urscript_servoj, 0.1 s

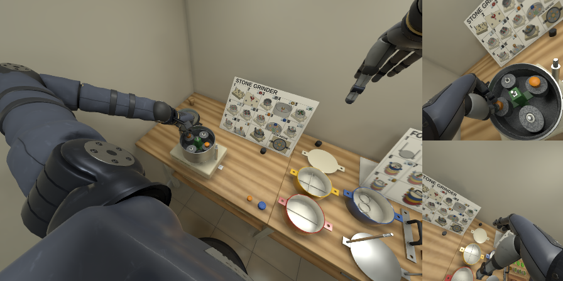R joints 105 15 -72 91 -111 101 -110, 549 2 518, 0 0 -100, 100 0 0, 96, tips 15 -12 123, 21 106 124, 4 106 125, -13 107 122, -28 104 102. L joints 36 95 -70 119 36 -35 66, 415 442 158, 0 0 -100, -99 -14 0, 0, tips 14 -37 125, 16 -55 126, 7 -43 73, -10 -40 65, -22 -40 59. Torso joints 807. Base. Head 40 52. Camera 108 49 712, 48 40 -78, 64 -77 0
servoj([1.8325, 0.2670, -1.2593, 1.5883, -1.9446, 1.7685, -1.9165]) # right
rq_move(0) # right
set_thumb([0.015, -0.012, 0.123]) # right
set_index([0.021, 0.106, 0.124]) # right
set_middle([0.004, 0.106, 0.125]) # right
set_ring([-0.013, 0.107, 0.122]) # right
set_little([-0.028, 0.104, 0.102]) # right
servoj([0.6220, 1.6523, -1.2149, 2.0824, 0.6208, -0.6041, 1.1502]) # left
rq_move(255) # left
set_thumb([0.014, -0.037, 0.125]) # left
set_index([0.016, -0.055, 0.126]) # left
set_middle([0.007, -0.043, 0.073]) # left
set_ring([-0.010, -0.040, 0.065]) # left
set_little([-0.022, -0.040, 0.059]) # left
set_torso([0.807])
set_base([0.000, 0.000, 0.0000])
set_head([0.6984, 0.9004])

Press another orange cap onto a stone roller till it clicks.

servoj([1.8319, 0.2662, -1.2600, 1.5872, -1.9452, 1.7680, -1.9167]) # right
servoj([0.6140, 1.6376, -1.2254, 2.0682, 0.5945, -0.5959, 1.1684]) # left
rq_move(204) # left
set_thumb([0.015, -0.022, 0.124]) # left
set_index([0.015, -0.073, 0.125]) # left
set_ring([-0.010, -0.041, 0.065]) # left
set_little([-0.021, -0.040, 0.059]) # left
set_head([0.6972, 0.9000])
